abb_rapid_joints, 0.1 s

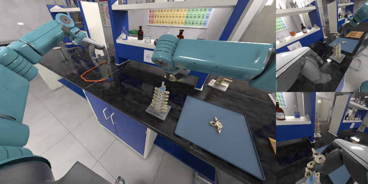R joints 113 -3 -95 78 62 -101 150, 568 33 288, 48 25 -84, 46 -89 0, 19, tips 15 23 124, 15 70 125, 7 45 63. L joints 111 62 -87 56 130 -91 -24, 500 403 324, -27 -39 -88, -82 57 0, 29, tips 15 -17 125, 15 -77 126, 6 -43 74. Torso joints 359. Base. Head 23 40. Camera 129 34 525, 71 30 -64, 40 -92 0
T_ROB_R: MoveAbsJ [112.6,-2.5,-95.5,78.4,62.3,-100.6,150.0], vmax, fine, tool0;
T_ROB_R: g_MoveTo 19.0;
T_ROB_R: Set_thumb [15.2,23.4,124.4];
T_ROB_R: Set_index [15.4,70.0,125.4];
T_ROB_R: Set_middle [6.6,44.7,62.9];
T_ROB_L: MoveAbsJ [110.6,61.6,-87.1,55.9,129.5,-91.0,-24.0], vmax, fine, tool0;
T_ROB_L: g_MoveTo 28.7;
T_ROB_L: Set_thumb [15.0,-16.5,124.7];
T_ROB_L: Set_index [14.7,-77.2,125.8];
T_ROB_L: Set_middle [6.4,-43.3,74.2];
Set_torso [359.0];
Set_base [0.0,0.0,0.0];
Set_head [23.3,39.7];

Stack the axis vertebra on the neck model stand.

T_ROB_R: MoveAbsJ [111.5,-3.9,-95.8,77.9,61.5,-100.5,151.1], vmax, fine, tool0;
T_ROB_R: g_MoveTo 3.6;
T_ROB_R: Set_thumb [15.5,33.1,122.7];
T_ROB_R: Set_index [16.3,60.2,123.6];
T_ROB_R: Set_middle [6.6,44.7,62.8];
T_ROB_L: MoveAbsJ [110.6,61.6,-87.1,56.0,129.5,-91.0,-24.0], vmax, fine, tool0;
T_ROB_L: g_MoveTo 29.2;
T_ROB_L: Set_thumb [15.2,-16.2,124.7];
T_ROB_L: Set_index [14.6,-76.6,125.7];
T_ROB_L: Set_middle [6.4,-43.3,74.4];
